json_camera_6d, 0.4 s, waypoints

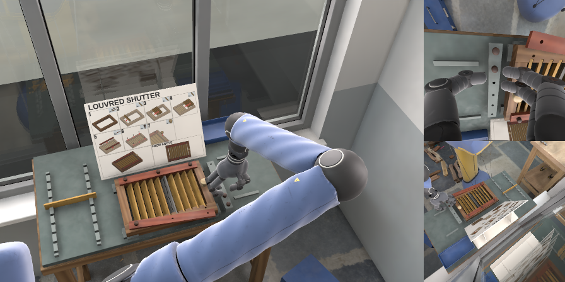R 50 181 1618, -17 68 71, -94 11 -33, 28, tips 0 -26 159, 15 24 160, -15 24 160. Base. Camera 1386, 3 -67 -74
{"arm": {"position": [0.050, 0.181, 1.618], "rotation": [0.301, 0.721, -0.623, -0.939, 0.111, -0.325], "gripper": 0.028, "thumb": [0.000, -0.026, 0.159], "index": [0.015, 0.024, 0.160], "middle": [-0.015, 0.024, 0.160]}, "base": [0.000, 0.000, 0.000]}

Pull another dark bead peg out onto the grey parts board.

{"arm": {"position": [-0.015, 0.146, 1.615], "rotation": [0.301, 0.729, -0.615, -0.939, 0.114, -0.326], "gripper": 0.028, "thumb": [0.000, -0.026, 0.159], "index": [0.015, 0.025, 0.160], "middle": [-0.015, 0.025, 0.160]}, "base": [0.000, 0.000, 0.000]}
